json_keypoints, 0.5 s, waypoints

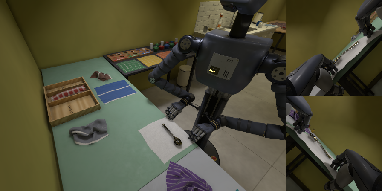R 246 -162 7, 67 -18 -72, 73 2 68, 44, tips 15 -3 124, 21 56 126, 4 56 126, -13 56 122, -30 79 111. L 296 26 5, 67 -18 -72, -62 38 -68, 44, tips 15 2 125, 21 -58 126, 4 -56 125, -13 -57 122, -31 -84 111. Base. Camera 890 148 732, -59 -53 -61, -68 74 2
{"right": {"points": [165.2, -140.2, 92.5, 223.0, -162.7, -15.0, 269.3, -161.6, 28.4], "thumb": [14.8, -2.5, 124.3], "index": [21.4, 56.4, 125.6], "middle": [4.3, 55.5, 125.5], "ring": [-12.9, 56.0, 121.5], "little": [-30.2, 78.5, 111.2]}, "left": {"points": [215.5, 47.1, 91.1, 276.4, 37.7, -16.7, 316.4, 13.4, 27.0], "thumb": [15.1, 2.1, 124.5], "index": [21.2, -58.5, 126.2], "middle": [3.8, -55.5, 125.1], "ring": [-12.9, -56.8, 121.6], "little": [-31.2, -83.9, 110.7]}, "base": [0.0, 0.0, 0.000]}

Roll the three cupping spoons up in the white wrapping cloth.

{"right": {"points": [159.2, -140.0, 87.6, 222.7, -164.5, -16.2, 266.6, -162.5, 29.6], "thumb": [14.7, -2.6, 124.3], "index": [21.3, 54.8, 124.9], "middle": [4.3, 55.4, 125.5], "ring": [-12.9, 55.9, 121.6], "little": [-30.1, 78.4, 111.2]}, "left": {"points": [209.5, 49.0, 83.7, 276.6, 37.2, -19.7, 313.0, 14.5, 25.1], "thumb": [15.0, 2.7, 124.5], "index": [21.3, -54.0, 124.8], "middle": [3.7, -55.9, 124.8], "ring": [-12.9, -56.7, 121.5], "little": [-30.3, -80.6, 110.6]}}
